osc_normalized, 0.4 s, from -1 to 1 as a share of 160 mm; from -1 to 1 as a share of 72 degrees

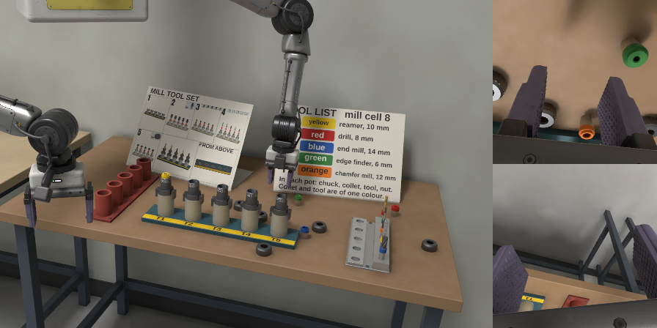R 481 -180 240, 1 0 -100, -25 -97 0, 94. L 218 526 85, -1 0 -100, 71 71 -1, 47. Base. Camera 1420 -342 736, -79 49 -38, 50 86 6

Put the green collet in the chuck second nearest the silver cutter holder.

[0.000, 0.000, 0.000, 0.000, 0.000, 0.000, -1.00, 0.070, 0.344, -0.085, 0.002, -0.006, 0.000, 0.00, 0.000, 0.000, 0.000]
